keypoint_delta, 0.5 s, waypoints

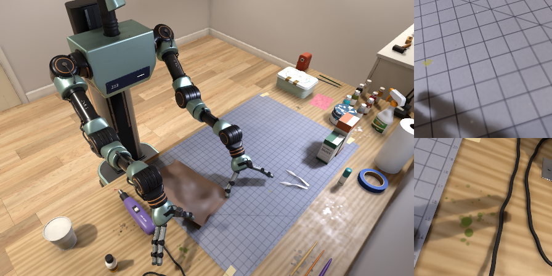R -63 855 395, 40 80 -46, -48 -24 -84, 126, tips 0 -102 126, 12 102 128, -12 101 129. L 214 905 646, 39 73 -57, -89 12 -44, 126, tips 0 102 125, 12 -102 129, -12 -102 129. Camera 916, 3 70 72, 100 -4 0

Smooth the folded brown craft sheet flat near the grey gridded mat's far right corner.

R501501499i500499500m500501499 L498491500504506504503497503t500498502i500500500m500499499
